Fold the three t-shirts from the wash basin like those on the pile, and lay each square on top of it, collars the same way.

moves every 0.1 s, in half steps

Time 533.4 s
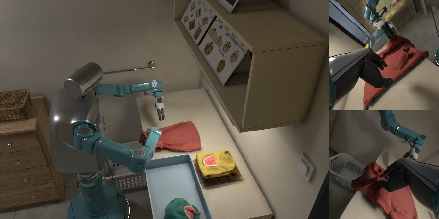C537 R469826606497598521487478597000t516542623i522557625m504556624e460768505 L484821657503599486475514596039t515480624i521426625m504426625e412792700

R490510541505500502500 L526504516
R492514540505500502500 L522506513503500501500
R493516537504500500500 L520506511503500501500
R494520533504500500500 L518506512
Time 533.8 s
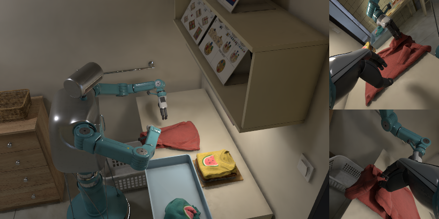C537 R467828615496597525488475596000t516542623i522557625m504556624e462771512 L489822660502599488475512596039t515480624i521426625m504426625e416790698

R493522531506500500500e506512526 L517506510503498501500
R494522528 L516506508504498500500
R493524525504500500500 L516506508
R494530522504500500500 L518504508
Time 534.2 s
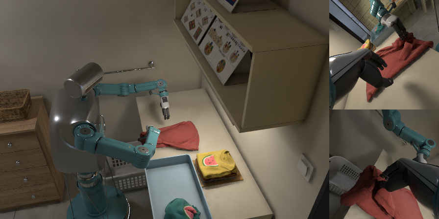C537 R466833621496596528488472595000t516542623i522557625m504556624e463774517 L492823663502599490474510596039t515480624i521426625m504426625e419789696

R496532521504500500500 L520506507
R499522513
R500508504502502499500
L500500500
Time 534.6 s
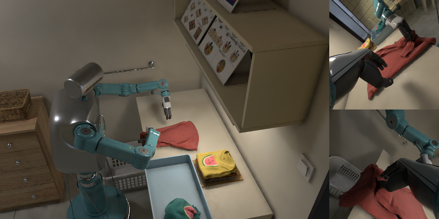C537 R465838624496595530488470595000t516542623i522557625m504556624e462778519 L495824663502599490474510596039t515480624i521426625m504426625e421788695

hold
R500500500
hold
Rt501512496
R501496504t500505498i499494498m501499499
